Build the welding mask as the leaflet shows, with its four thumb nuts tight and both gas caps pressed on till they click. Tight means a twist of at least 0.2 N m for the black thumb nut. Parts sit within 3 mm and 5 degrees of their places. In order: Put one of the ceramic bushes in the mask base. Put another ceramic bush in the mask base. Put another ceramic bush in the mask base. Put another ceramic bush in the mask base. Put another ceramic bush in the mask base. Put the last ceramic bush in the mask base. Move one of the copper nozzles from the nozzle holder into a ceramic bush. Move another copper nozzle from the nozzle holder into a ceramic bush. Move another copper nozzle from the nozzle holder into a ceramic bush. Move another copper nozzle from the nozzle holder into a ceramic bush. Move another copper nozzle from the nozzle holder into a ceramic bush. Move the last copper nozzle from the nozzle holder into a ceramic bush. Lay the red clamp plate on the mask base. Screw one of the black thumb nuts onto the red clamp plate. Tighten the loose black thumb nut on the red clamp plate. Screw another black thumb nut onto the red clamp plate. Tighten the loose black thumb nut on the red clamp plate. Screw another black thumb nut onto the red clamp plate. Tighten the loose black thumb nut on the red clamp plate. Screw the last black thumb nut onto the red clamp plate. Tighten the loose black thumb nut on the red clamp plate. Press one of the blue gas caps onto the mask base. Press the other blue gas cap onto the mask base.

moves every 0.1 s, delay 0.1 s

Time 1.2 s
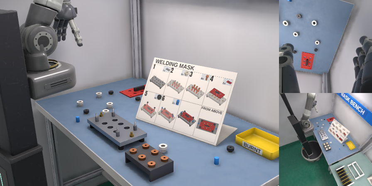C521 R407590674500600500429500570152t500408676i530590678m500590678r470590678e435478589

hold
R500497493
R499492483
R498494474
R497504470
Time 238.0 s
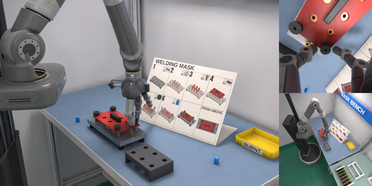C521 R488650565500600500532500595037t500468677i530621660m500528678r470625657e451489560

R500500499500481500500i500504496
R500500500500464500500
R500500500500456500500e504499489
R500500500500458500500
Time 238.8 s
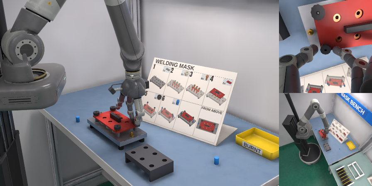C521 R488650564500600500463500593035t500469676i530621660m500528678r470625657e454488554

Rt500504500i500503497m500497500
R500500500500500500500t500505500m500496500
Rm500496500
R500501500t500505500m500496500
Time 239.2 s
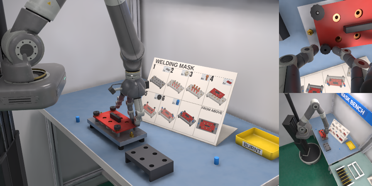C521 R488650565500600500463500593031t500472676i530625657m500526678r470625657e454488554

Rt500505500m500496500
R500501500t500500501m500496500
R500501500500504500500t500499500m500499500
R500501500500523500500t500510496i500497503m500485494r500497502
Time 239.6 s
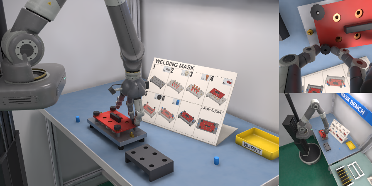C521 R488650564500600500463500593024t500475676i530625657m500523678r470625657e454489555

R500501500500543500500t500522491i500493506m500470487r500494505
R500501500500552500500t500530486m500459478r500493506
R501500500500553500500t500528487i500492506r500492506e493502519
R501500500500553500500i500492506r500492506
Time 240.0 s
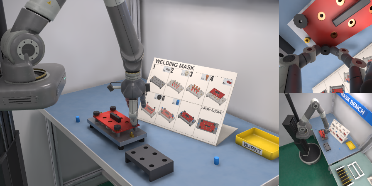C521 R488650565500600500518500598020t500477675i530620661m500521677r470620661e452489559

R500499500500553500500i500492506m500460479r500492506
R500499500500553500500i500492505r500492505
R500500499500553500500i500492505r500492505e490506524
R500499499499553500500i500492505r500492505
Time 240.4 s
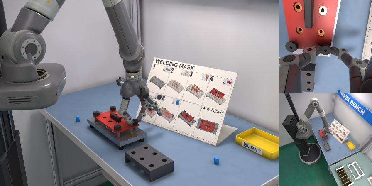C521 R488650565500600500585500553019t500478675i530611668m500520677r470610668e449491567

R500499499499552500500i500492505r500492505
R500500499500553500500i500492505r500492504
R500499499500553500500
R500499499500552500500
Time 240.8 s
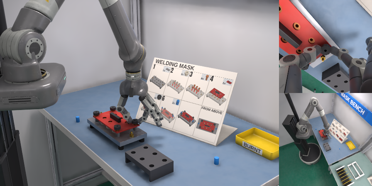C521 R488651565500600500597500474019t500478675i530601674m500520677r470601674e444494578

R499500499500549500500i500499500r500496501e488512524
R499499499500530500500
R500499500499510500500
Ri500498501
